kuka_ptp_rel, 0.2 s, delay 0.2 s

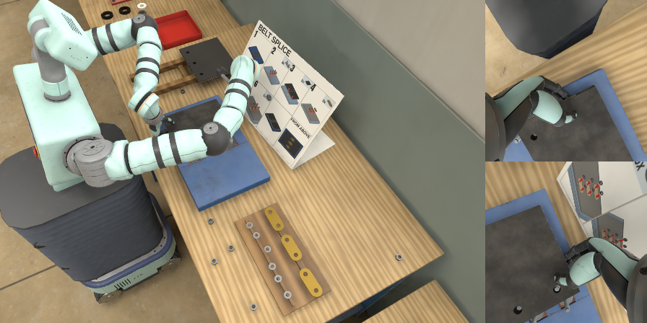R joints 101 45 -76 71 145 -123 75, 537 -139 904, -73 -22 -64, 62 18 -77, 19, tips 13 23 104, 18 57 106, 3 53 105. L joints 115 16 -78 111 124 -111 -8, 353 -71 905, 73 22 -64, 62 18 77, 18, tips 12 -26 104, 18 -58 106, 3 -55 105. Torso joints 157. Base. Camera 167 -882 1887, 28 48 -83, 87 -50 0

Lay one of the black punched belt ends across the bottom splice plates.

R: PTP_REL {A1 0.10, A2 -0.49, A3 0.04, A4 -1.32, A5 0.01, A6 -0.34, A7 -0.60}
R: GRIP(21.1)
L: PTP_REL {A1 0.22, A2 -0.32, A3 -0.10, A4 0.23, A5 0.01, A6 0.18, A7 0.50}
L: GRIP(18.9)
L: SET_middle({middle_x 0.5, middle_y -0.8, middle_z -1.1})
